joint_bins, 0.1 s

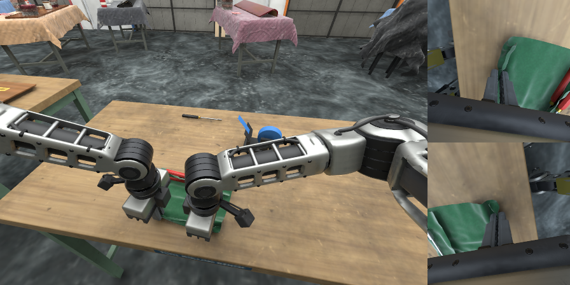R joints 77 10 -101 107 73 -81 22, 308 30 867, 0 0 -100, -98 20 0, 2. L joints 96 42 -124 122 78 -62 -22, 337 159 867, -1 0 -100, 97 -23 -1, 6. Torso joints 443. Base. Camera 123 4 1322, 73 3 -68, 5 -100 0

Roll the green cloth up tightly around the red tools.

128 128 128 128 128 128 128 17 128 128 128 127 128 128 128 11 128 128 128 128
